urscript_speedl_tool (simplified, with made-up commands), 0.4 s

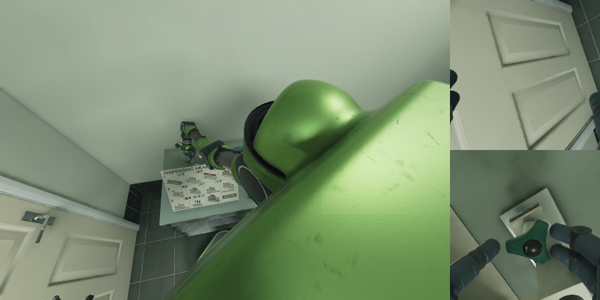R -232 875 547, 0 100 0, 20 0 98, 49, tips 0 -34 145, 12 32 146, -12 33 147. L -569 810 -163, -65 71 28, 65 71 -27, 126, tips 0 75 145, 12 -74 147, -12 -74 147. Base. Head -52 55. Camera 994, 0 82 57, 100 0 0

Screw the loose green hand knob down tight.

right: speedl(in_tool([-0.001, 0.000, 0.000, 0.00, 0.00, 0.00]), a=5)
right: rq_move(177)
right: set_thumb([0.000, 0.014, 0.000])
right: set_index([0.000, -0.008, 0.000])
right: set_middle([0.000, 0.001, 0.000])
left: speedl(in_tool([0.000, 0.000, 0.000, 0.00, 0.00, 0.00]), a=5)
left: rq_move(0)
left: set_thumb([0.000, 0.000, 0.000])
left: set_index([0.000, 0.000, 0.000])
left: set_middle([0.000, 0.000, 0.000])
set_base([0.000, 0.000, 0.000])
set_head([0.00, 0.00])
